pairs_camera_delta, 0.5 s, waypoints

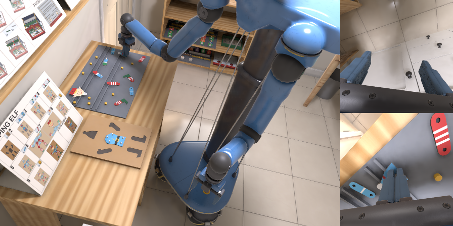R -269 -370 1765, -14 67 73, 75 56 -37, 5. L 145 328 1182, -15 68 72, 77 54 -35, 94. Base. Camera 1120, 13 -66 -74

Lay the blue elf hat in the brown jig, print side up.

R: position x=+5 y=-20 z=-23 grip=-5 | L: position x=+0 y=+0 z=+0 | base forward=+0 left=+0 turn_left=+0.0
